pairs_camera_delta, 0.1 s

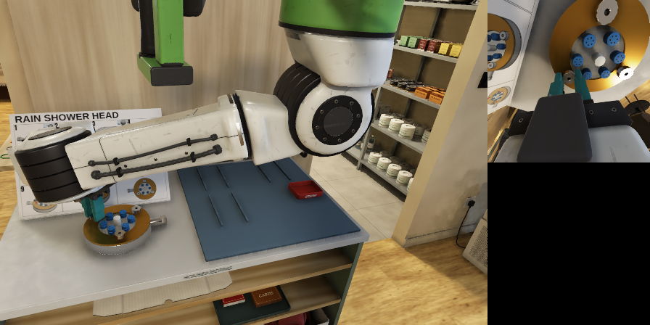R -403 137 858, -6 88 47, 87 28 -40, 24. Base. Camera 1463, 7 -88 -47

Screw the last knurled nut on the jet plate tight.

position x=-1 y=+1 z=+1 rotation rx=-1.7 ry=+24.9 rz=+13.7 grip=-9 | base forward=+0 left=+0 turn_left=+0.0
